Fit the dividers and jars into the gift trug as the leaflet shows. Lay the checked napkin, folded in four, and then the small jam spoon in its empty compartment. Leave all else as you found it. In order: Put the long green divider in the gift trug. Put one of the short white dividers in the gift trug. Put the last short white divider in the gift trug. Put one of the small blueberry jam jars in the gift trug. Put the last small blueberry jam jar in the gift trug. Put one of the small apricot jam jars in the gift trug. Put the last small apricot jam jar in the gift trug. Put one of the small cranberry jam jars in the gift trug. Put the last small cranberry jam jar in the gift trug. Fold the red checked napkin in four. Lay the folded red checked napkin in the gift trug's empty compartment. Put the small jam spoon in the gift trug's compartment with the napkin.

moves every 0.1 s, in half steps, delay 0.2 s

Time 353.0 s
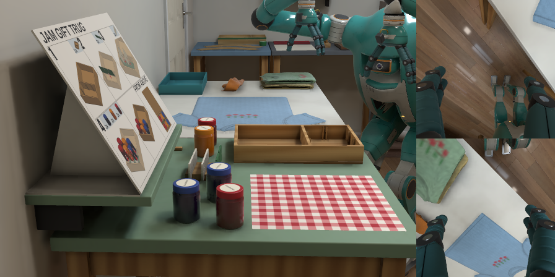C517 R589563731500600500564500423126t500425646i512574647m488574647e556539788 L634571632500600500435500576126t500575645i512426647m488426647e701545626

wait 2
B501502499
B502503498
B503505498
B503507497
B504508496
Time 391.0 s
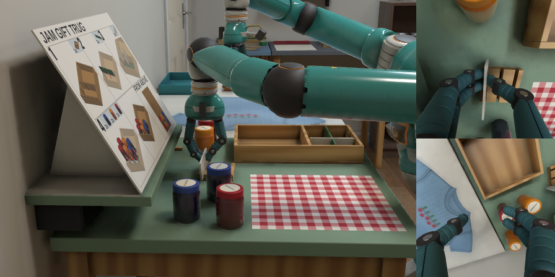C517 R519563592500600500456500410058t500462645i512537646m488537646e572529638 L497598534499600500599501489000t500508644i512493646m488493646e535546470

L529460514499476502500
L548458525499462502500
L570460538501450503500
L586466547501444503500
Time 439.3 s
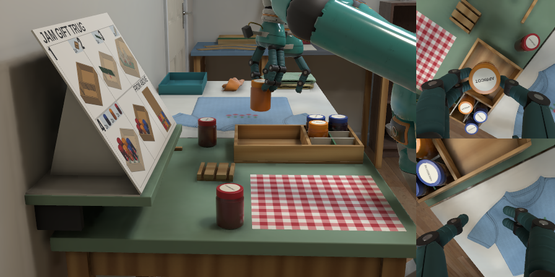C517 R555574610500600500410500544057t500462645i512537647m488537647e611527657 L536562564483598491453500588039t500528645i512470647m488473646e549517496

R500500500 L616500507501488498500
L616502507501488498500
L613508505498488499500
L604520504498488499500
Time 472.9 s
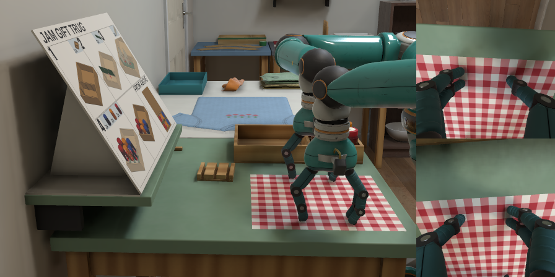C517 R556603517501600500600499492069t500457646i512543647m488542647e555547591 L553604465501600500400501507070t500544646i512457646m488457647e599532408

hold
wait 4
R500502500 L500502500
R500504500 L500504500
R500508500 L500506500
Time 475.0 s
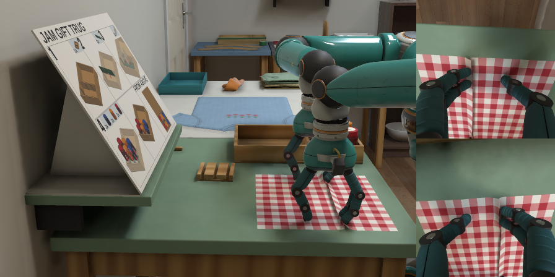C517 R556603517501600499600499492042t500470646i512529646m488528647e555547591 L553604466501600500400501507043t500532646i512471647m488471647e599532408

Rt500506499
Rt500504500m500496500 Lt500495500i500504500
Rt500503500i500497500m500497500 L500506500t500496500i500503500m500503500
Rt500503500i500497500m500497500 L500506500500500500500i500503500m500504500
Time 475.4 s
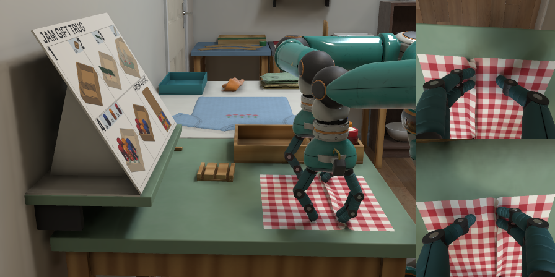C517 R556604517501600499600499492032t500476644i512525645m488525646e555548591 L553604465501600500400501507033t500525644i512475646m488475646e599532408

R500508500t500503500i500497500m500497500 Li500503500
Rt500501500 Li500502500m500502500
Rt500499501i500499501m500499501 Lt500500501
Ri500500501 Lt500501501i500500501m500499501
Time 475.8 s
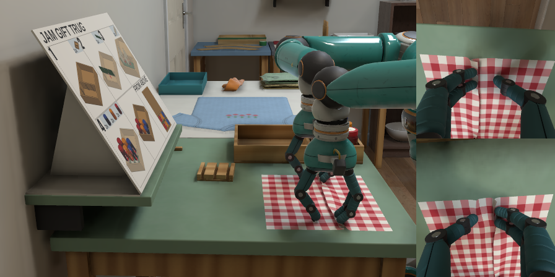C517 R556604517501600499600499492026t500479644i512522645m488522645e555548591 L553604465501600500400501507026t500521644i512478645m488479645e599532408

Rt500498501m500501501 Li500499501
Lt500502501
Ri500501501
hold
R497506501t500502500i500498500m500498500 Lt500498500i500502500m500502500
R497504501t500503500i500497500m500497500 L500504500t500496499i500504499m500503499
R499502502t500504500 L500502500
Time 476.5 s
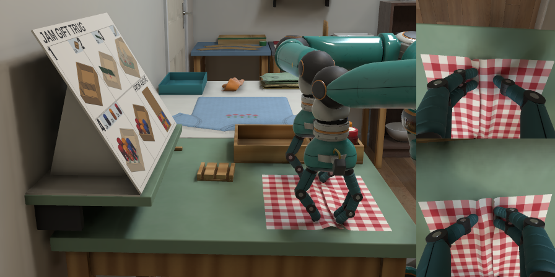C517 R557603517501600499600498492024t500479644i512521646m488521646e555548591 L553604465501600500400501507024t500521644i512479646m488479646e599532408

Ri500497500m500497500 Lt500497500m500503500
R500500500t500503500i500497500m500497500 L500500500t500498500i500502500
Rt500503500i500497500m500497500 Lt500498500i500502500m500502500
Ri500497500m500497500 Lt500498500i500502500m500503500
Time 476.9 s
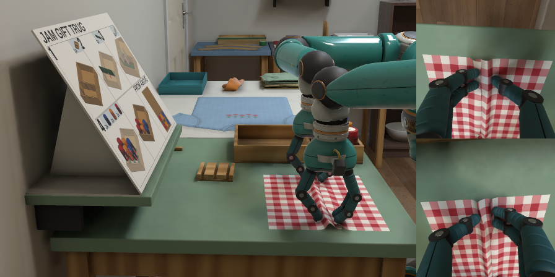C517 R556603517501600499600499492018t500483644i512518645m488517646e555548591 L553604465502600500400502507018t500517644i512483645m488482645e599532408

Rt500503499i500497499m500497499 Lt500498500i500502500
R500502500i500497499m500497499 Lt500498500i500502500
Rt500503500 Lt500498500i500502500m500502500
Ri500498500m500498500 Lt500498500i500502500
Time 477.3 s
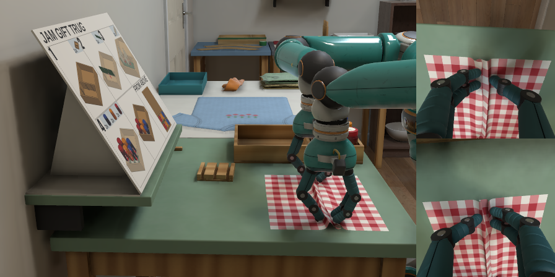C517 R556604517501600499600499492010t500487643i512514645m488514645e555548591 L553604465502600500400502507012t500515643i512485645m488485645e599532408

Rt500501500 L500502500t500498500i500502500m500502500
R500502500t500501500i500498500m500498500 Lt500498500i500502500m500502500
Rt500501500m500498500 Lt500498500i500502500m500502500
Li500502500m500502500
Rt500502500i500499500 Lt500498500i500502500m500502500
Ri500499500m500499500 Li500502500m500502500
Ri500498500m500499500 Lt500498500i500502500m500502500
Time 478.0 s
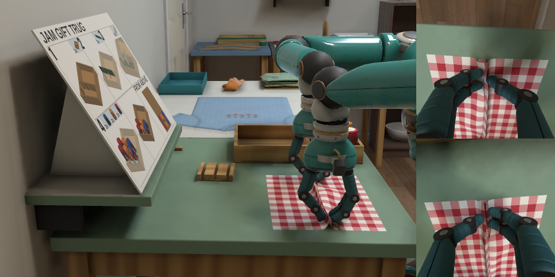C517 R556604517501600499600499492004t500489643i512511645m488510645e555548591 L553604465502600500400502507005t500511643i512489645m488489645e599532408

Rt500501500m500498500 Li500502500m500502500
Lt500498500i500502500
Rt500501500i500499500 Li500502500m500502500
Rt500501500i500499500m500499500 Lt500498500
R500498500m500499500 L500496500i500502500m500502500
R500486500t500501500i500499500 L501486498t500498500
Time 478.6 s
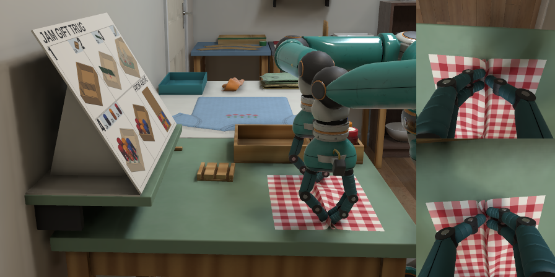C517 R556604517501600499600499492000t500492643i512509645m488508645e555548591 L553604465502600500400502507000t500508643i512492645m488492645e599532408

R500474500i500499500m500499500 L501474498i500502500m500502500
R503466499t500501500i500499500m500499500 L503468499
R507456500i500499500 L507458500500498500500t500498499i500502499m500502499
R513438501t500501500i500499500m500499500 L513438501m500502499
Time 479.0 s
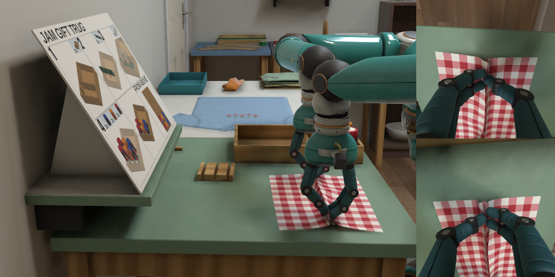C517 R556600517501600499600499492000t500493643i512508645m488508645e555546591 L554600465502600500400502507000t500507644i512493645m488493645e600532408

R522424499i500499500 L522424499i500502499
R531420499t500501500i500499500m500498500 L530420496
R536428498i500499500e509452489 L536428498e515492497
R536448498i500499500e509460489 L538448499e524492495
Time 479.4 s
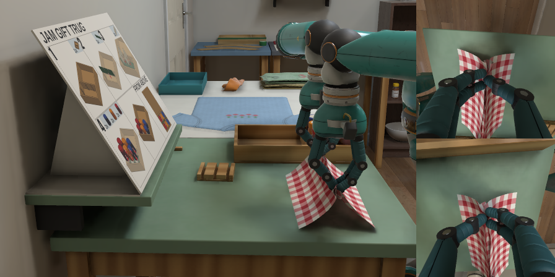C517 R560586517501600499600499492000t500493643i512507645m488507645e556539591 L557586465501600500400501506000t500506643i512493645m488494645e604529407

R530468496t500502499i500499500 L532472497e521494496
R517486498i500499500 L514486499
R504498500501498498500
Ri500499500m500498499
